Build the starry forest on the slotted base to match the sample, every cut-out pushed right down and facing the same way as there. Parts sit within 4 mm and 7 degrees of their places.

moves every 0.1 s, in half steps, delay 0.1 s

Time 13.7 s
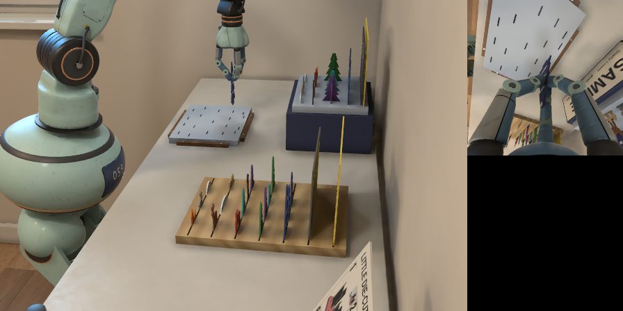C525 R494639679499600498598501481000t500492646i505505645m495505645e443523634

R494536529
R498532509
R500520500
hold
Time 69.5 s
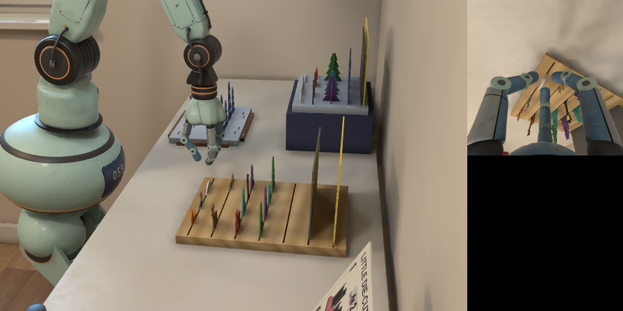C525 R479657579499600495598500481024t500480646i517510646m483510646e439519597

R509526463
R503526484497500500500
R502518494
hold
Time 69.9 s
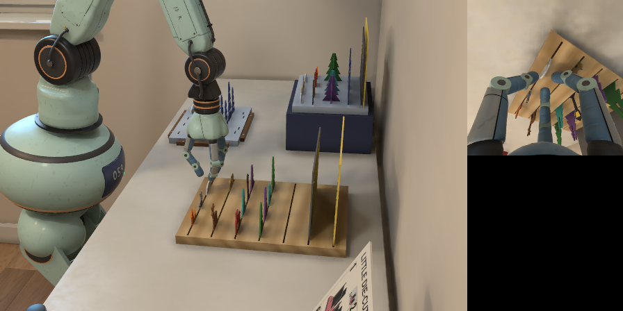C525 R480662570499600494598500481024t500480646i517510646m483510646e444523592

hold
hold
R499514502
R497526503
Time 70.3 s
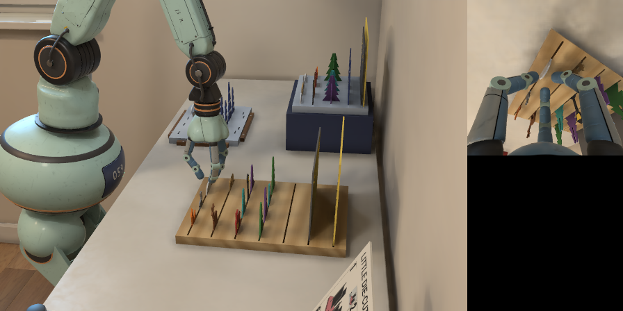C525 R481663569499600493598500481024t500480646i517510646m483510646e445524592

R497528503
R499524502
R499514502
hold
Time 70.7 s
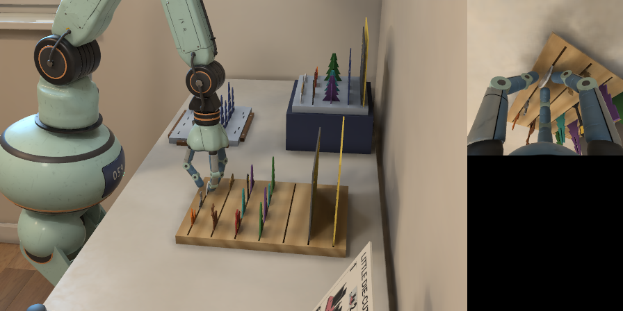C525 R480669570499600493598500481024t500480646i517510646m483510646e449527590

hold
Rt500504500i497497500m504498500
hold
Rt500504500i496497500m504498500
Rt500504500i496498500m504498500
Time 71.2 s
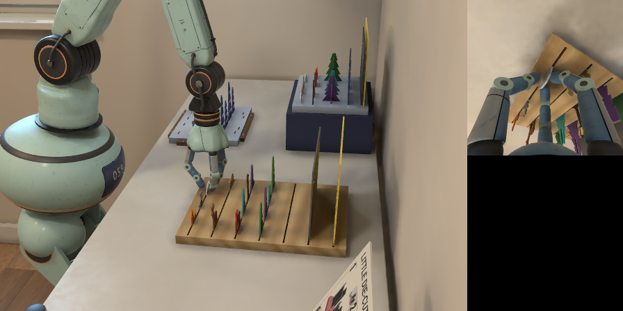C525 R480669570499600493598500481017t500483646i514508646m486508647e450527590

Rt500504500i496498500m504498500
Rt500504500i496498500m504497500
Rt500504500i496497500m504497500
Rt500504500i496497500m502498500
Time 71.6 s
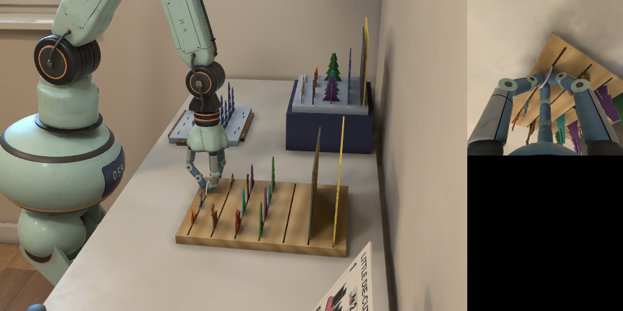C525 R480669570499600493598500481008t500488646i510506647m490506647e450527590

Rt500500501i495497499m500500499
Rt500499500i495496499m499500499
Rt500509495i489492493m513492493
Rt500519489i479486483m523486484
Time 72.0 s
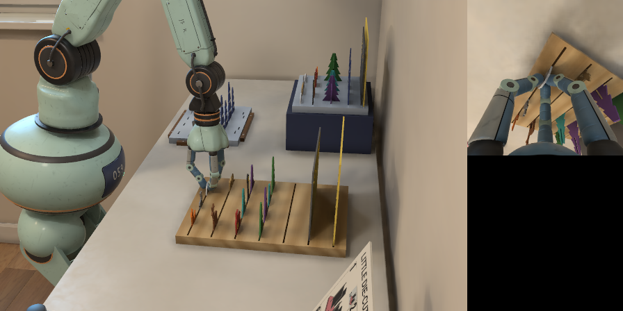C525 R480669570499600493598500481005t500488647i506505647m491506646e450527590

Rt500525483i472482473m529482475
Rt500524484m528483476
R500496500i473483475
R500490500t500523485
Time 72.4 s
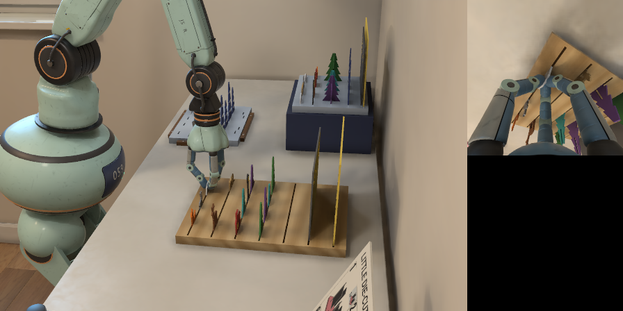C525 R480669570499600493598500481000t500491646i505504646m495504645e450527590

R500486500
R500484500
R502480501
R500478500
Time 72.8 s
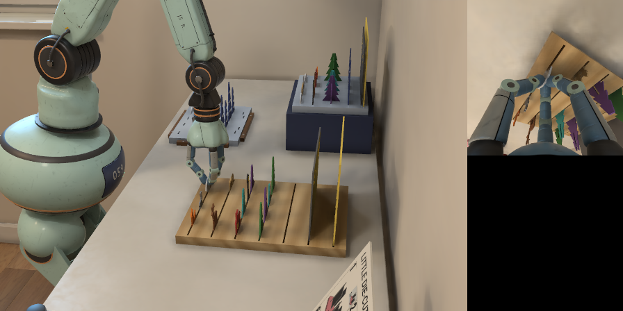C525 R480666570499600493598500481000t500491646i505504646m495504645e448525591

R500480500
R500488500
hold
hold
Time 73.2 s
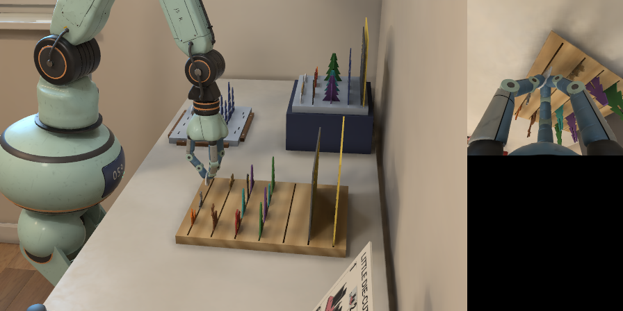C525 R480663570499600493598500481000t500491646i505504646m495504645e445523592

hold
R500484506
R503470518
R504470541
R506476563
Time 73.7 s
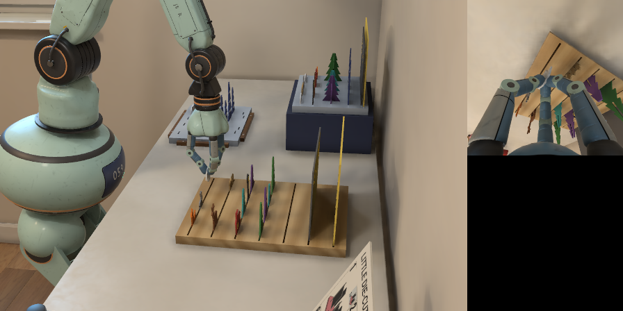C525 R481659572499600493598500481000t500491646i505504646m495504645e442521594

R506486585
R506494600
R500500603502500501500
R495502604
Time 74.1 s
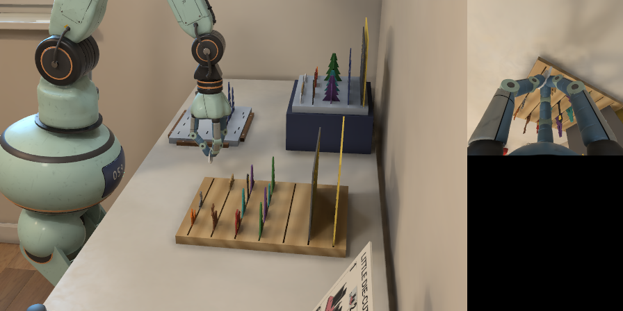C525 R482656589499600492598500481000t500491646i505504646m495504645e439519602

R486500605502498501500
R479500604
R472502603502500501500
R469502603
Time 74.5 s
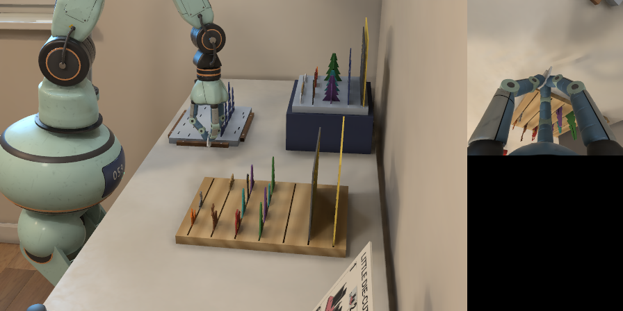C525 R479656612498600492598500482000t500491646i505504646m495504645e438518611

R465502602
R459502599503500503500
R452502598
R449502593
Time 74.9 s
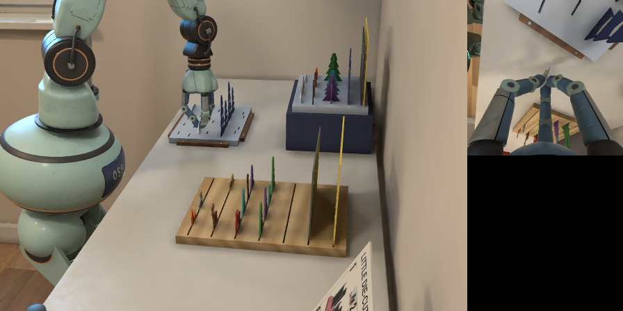C525 R472656634498600492598501482000t500491646i505504646m495504645e437517620

R447506586502500501500
R447512576
R455524559
R463534542
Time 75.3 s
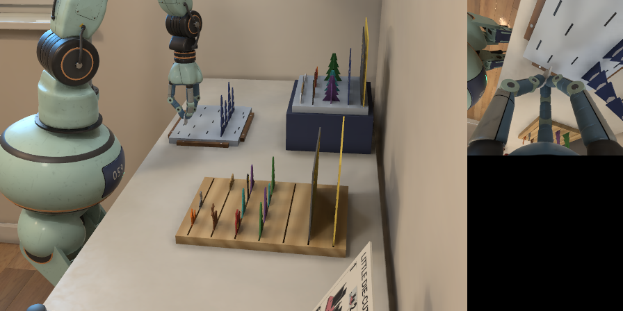C525 R461657653498600491598501482000t500491646i505504646m495504645e435518629

R479536524
R492532509
R497520503
R500508500502500501500
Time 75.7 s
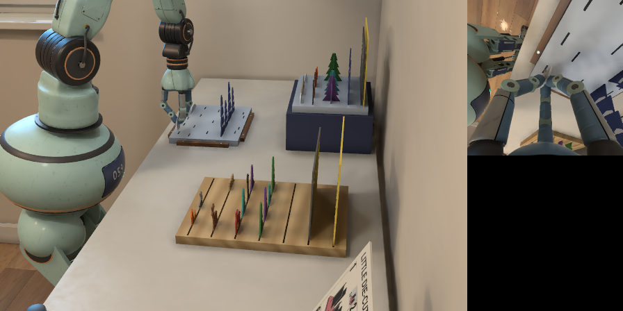C525 R456664659497600492598501482000t500491646i505504646m495504645e438522636

R500500500
hold
R500500500
R500502500
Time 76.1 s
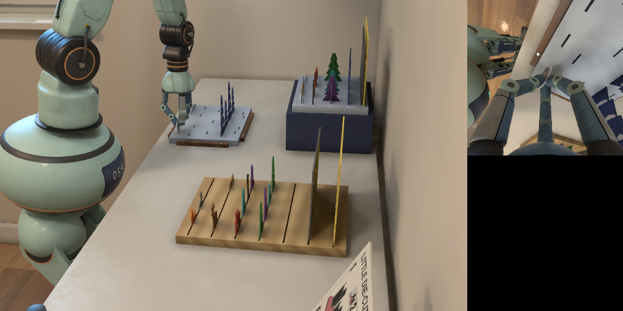C525 R456665659497600493598502482000t500491646i505504646m495504645e439522637

R500504500
R499506502
R499506502
R500506500
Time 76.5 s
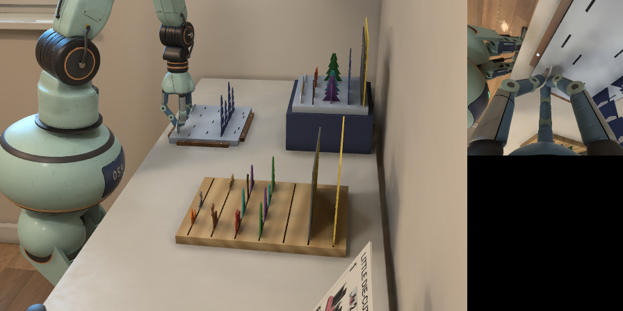C525 R456666659496600493598502482000t500491646i505504646m495504645e440523637

R501508498
hold
hold
hold
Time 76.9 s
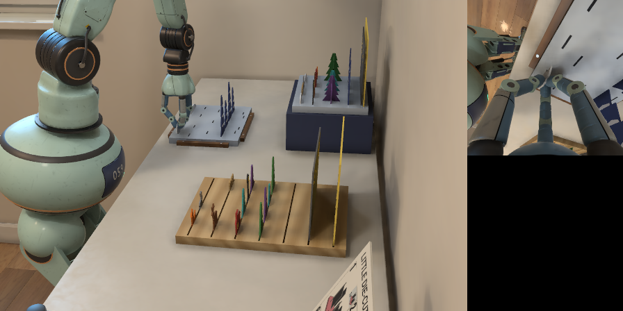C525 R456667659496600493598502482000t500491646i505504646m495504645e441524638

R500506500
R500512500
R500514500
R500512500
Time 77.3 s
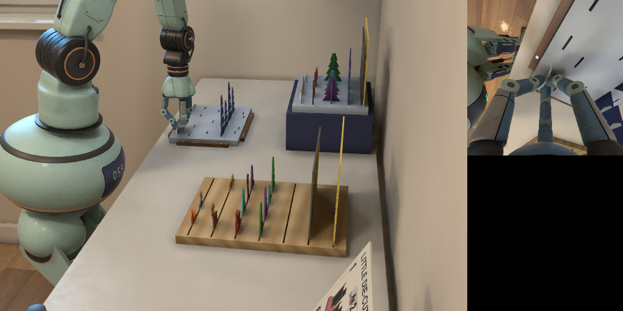C525 R456669659496600492598502482000t500491646i505504646m495504645e442525639

hold
hold
hold
R499502502t500512493i485491489m515491490
R499500502t500499500i499500500m501500500
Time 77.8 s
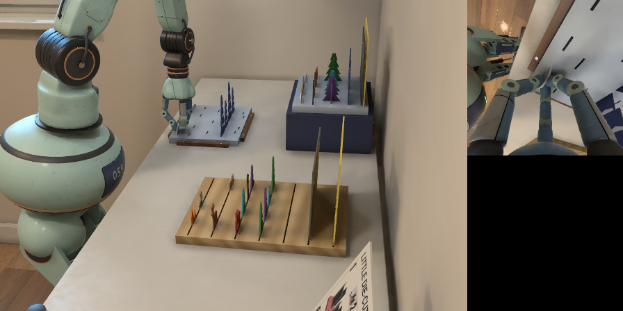C525 R456670659497600493598502482000t500491646i505504646m495504645e442525640

R500498500t500498500i502501500m498501500
R500494500t500496500i503502500m497502500
R500480500t500491500i509505500m492504500
R501464498t500490500i509504500m492504501
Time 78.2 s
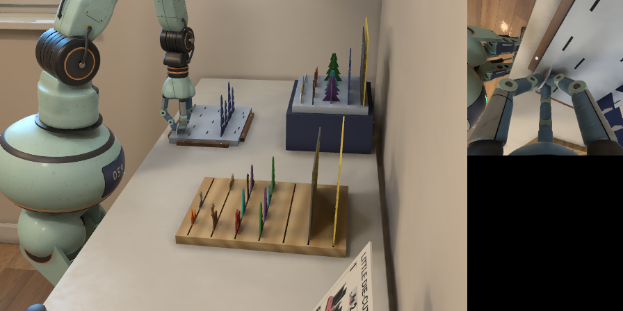C525 R456669659496600493598502482005t500487646i507506646m493506645e442525639

R510454485t500495500i508503500m493503501
R522454469m496502501
R539466446m497501500
R552480428501500498500
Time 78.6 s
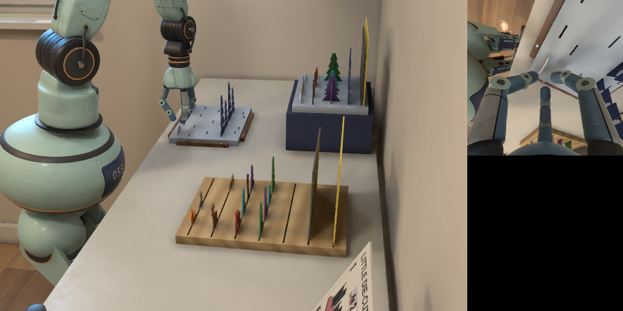C525 R458660656497600493598502482022t500479646i516509646m485509646e436519631

R555490412m499500500
R551494404501500498500
R551496404
R554498404500500497500
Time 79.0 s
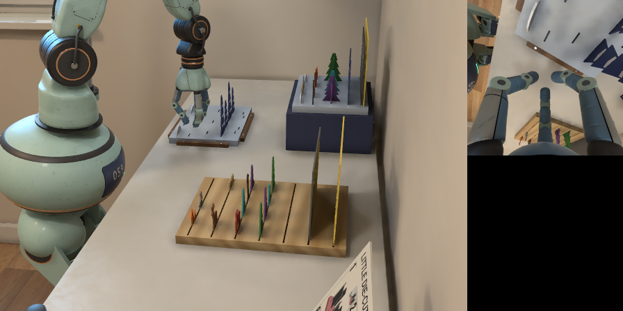C525 R469657638497600495598502482024t500480646i517510646m483510646e436517621

R550500403500500497500
R545498399501500498500
R544498398501500498500
R545498396503500497500
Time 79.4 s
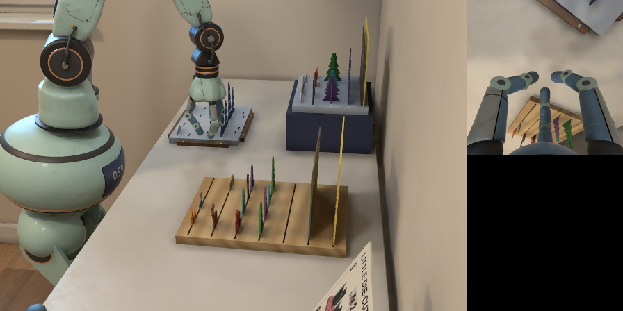C525 R480657616498600497598502482024t500480646i517510646m483510646e439518612

R542498396
R537496399500500497500
R532498398
R528502400500500500500
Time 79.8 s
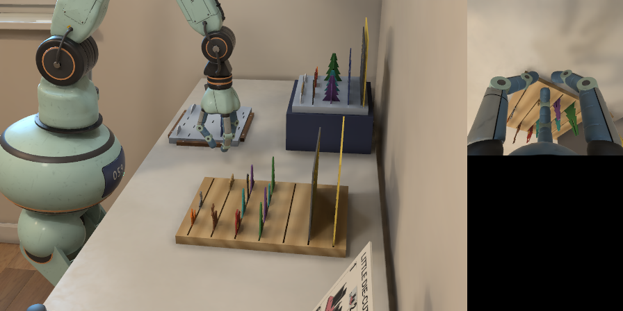C525 R488656594499600500598501482024t500480646i517510646m483510646e442520602

R521512418500502500500
R517522435
R511528462498500499500
R506530484
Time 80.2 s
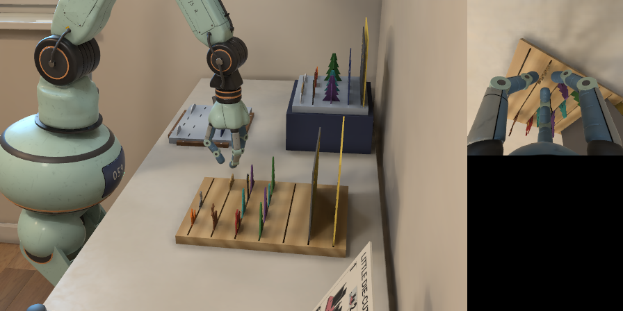C525 R493658576499600501598501481024t500480646i517510646m483510646e447524594

R502518494
hold
hold
hold
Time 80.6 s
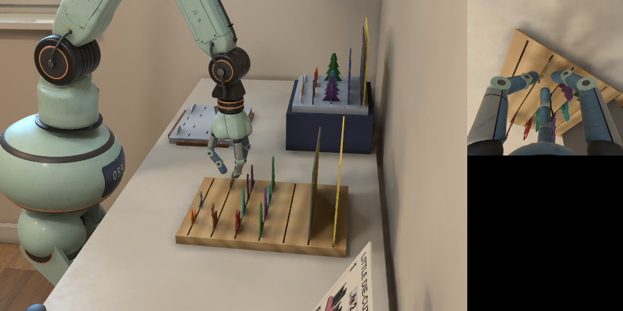C525 R494662573500600500598500481024t500480646i517510646m483510646e450527592

R499508502
R499516502
R500526500
R500530500
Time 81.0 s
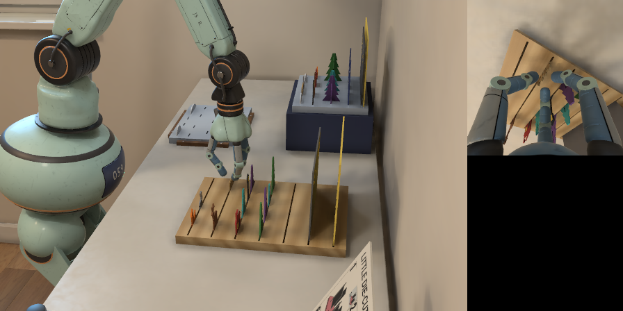C525 R494664574500600500598500481024t500480646i517510646m483510646e451528592

R500524500
R497516500
R498508499
R500504500
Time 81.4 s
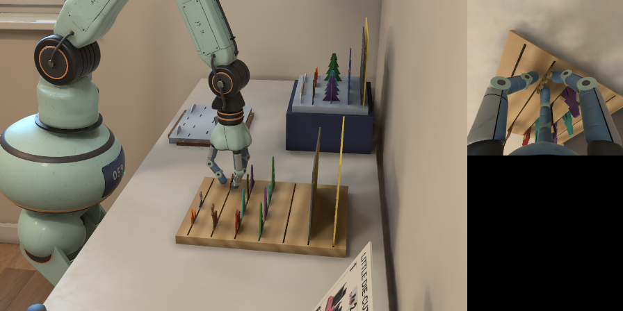C525 R494669573500600500598500481024t500480646i517510646m483510646e454531590

hold
hold
Rt500504500i496498500m504498500
hold
Rt500504500m504498500
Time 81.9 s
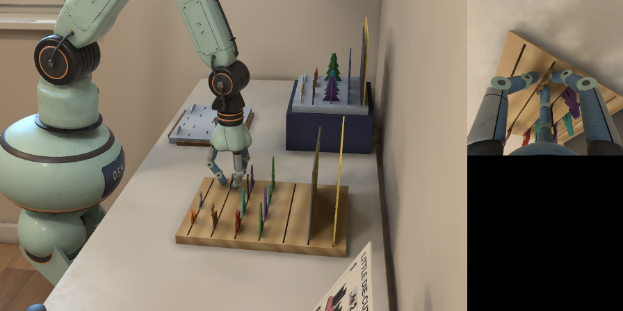C525 R494669574500600500598500481022t500481646i516509646m484510646e455531590

Rt500504500i496498500m504497500
Rt500504500i496498500m504497500
Rt500504500i496498500m504497500
Rt500504500i496498500m505498500
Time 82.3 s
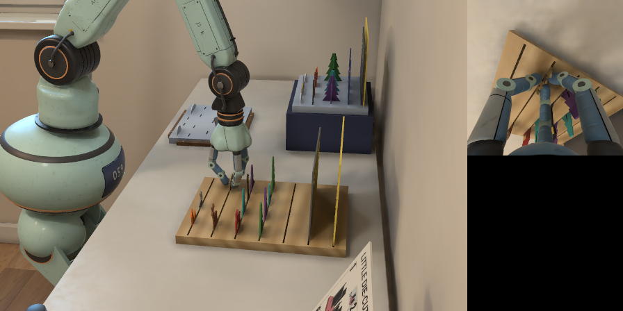C525 R494669574500600500598500481011t500486646i512507646m488506647e455531590

Rt500504500i496498500m505497500
R500498500t500499500i496497500m505497499
R500494500i496497500m500499499
R500488500t500505498i495496497m506496496
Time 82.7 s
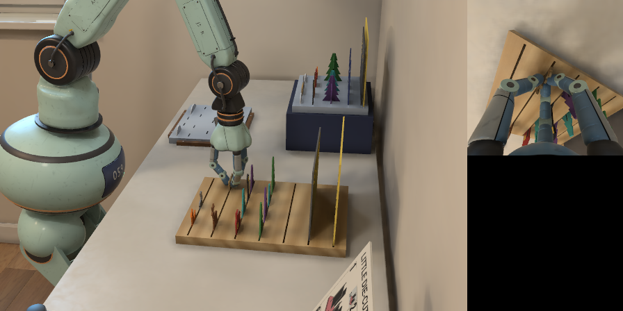C525 R494669574500600500598500481004t500488647i508505647m493505647e455531590

R497480500t500515493i484490488m518489488
R497476500t500523487i474485478m527484478
R500474500t500524484i472483474m529483474
R502478501
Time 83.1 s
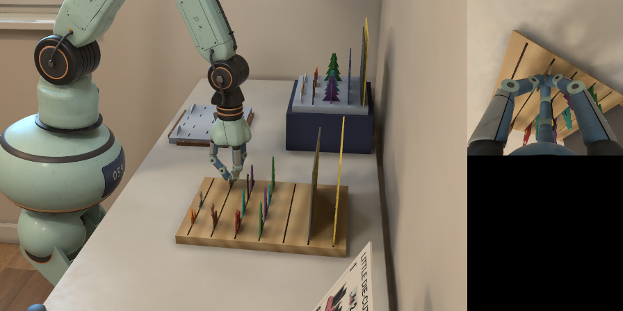C525 R494665574500600500598500481000t500491646i505503646m495503646e452528591

R502486501i473484475
hold
hold
hold
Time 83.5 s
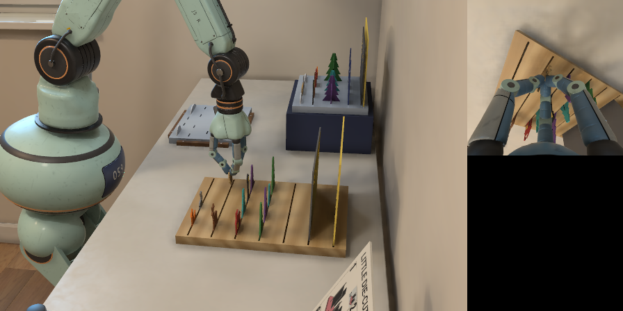C525 R494662574500600500598500481000t500491645i505504646m495504646e450527592

R498484506
R494468516
R486466538
R477474560
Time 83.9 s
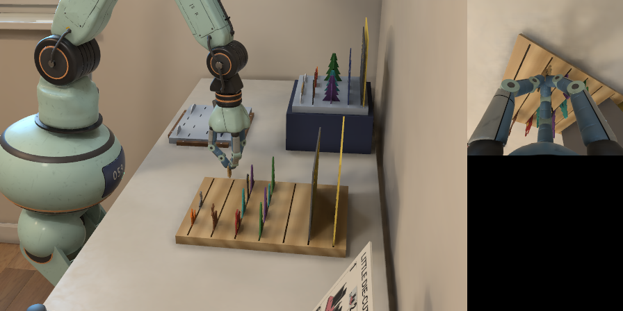C525 R493658576500600500598500481000t500491645i505504646m495504646e447525594

R473486580
R470496593
R466500597
R465500599500500503500
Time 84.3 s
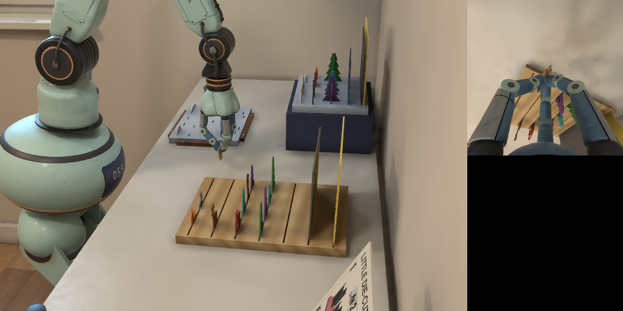C525 R487655595500600499598500481000t500492645i505504646m495504646e441520602

R464500603
R465502605
R465502605
R468500602
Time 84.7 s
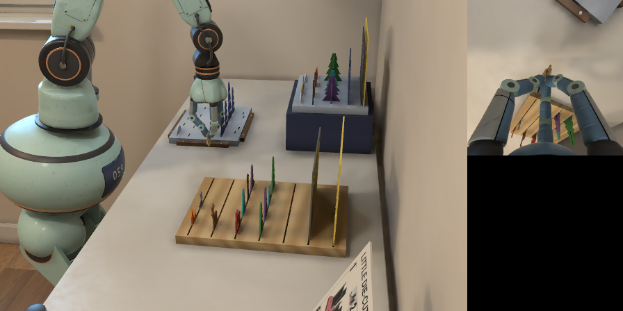C525 R479655617499600498598501481000t500492645i505504646m495504646e437517610

R468498602503500503500
R468498602
R468498602
R465498602502502501500
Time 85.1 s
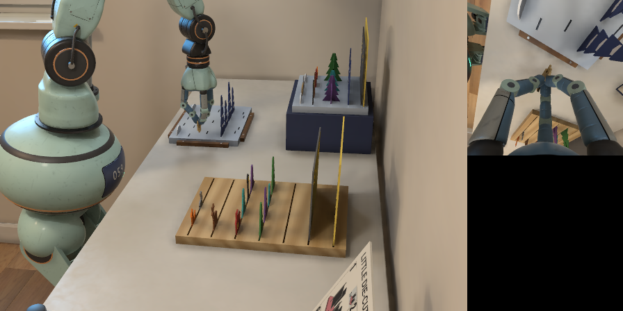C525 R472655639498600499598501481000t500492645i505504646m495504646e435517618

R462498602
R462500602
R467506596503500503500
R471510589
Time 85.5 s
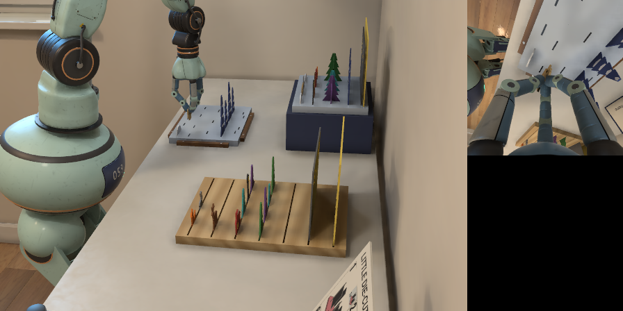C525 R464655661498600498598501481000t500492645i505504646m495504646e434517628

R475522571
R481534550
R491536526502500501500
R496530507
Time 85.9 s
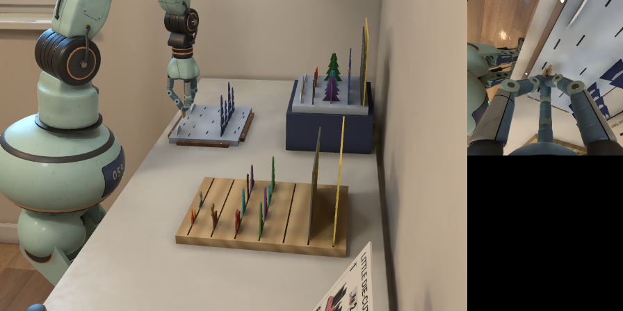C525 R459660675497600499598502481000t500492645i505504645m495504646e436521638

R500518500
hold
hold
hold
R500504497
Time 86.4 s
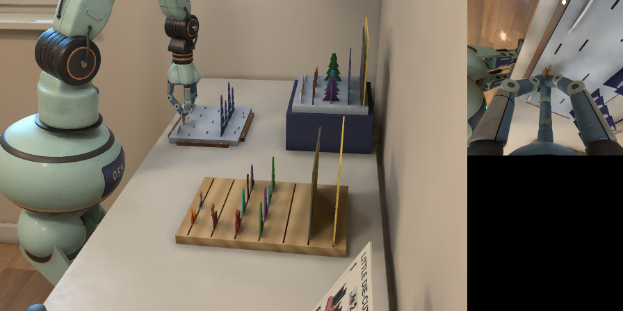C525 R459663675497600499598503481000t500492645i505504645m495504646e439524642

R498508496
R498508496
R498506499
R500506500
